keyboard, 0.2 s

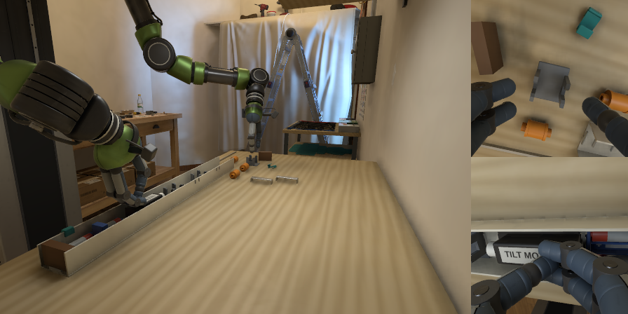R -193 197 494, 11 96 27, -36 30 -88, 0, tips 0 0 142, 12 -1 144, -12 -1 144. L 65 177 948, 1 100 3, -20 3 -98, 58, tips 0 38 145, 12 -38 146, -12 -37 146. Base. Camera 246, 0 22 97, 100 0 0

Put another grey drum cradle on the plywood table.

L> a6 s9 x1 index 0 1 0
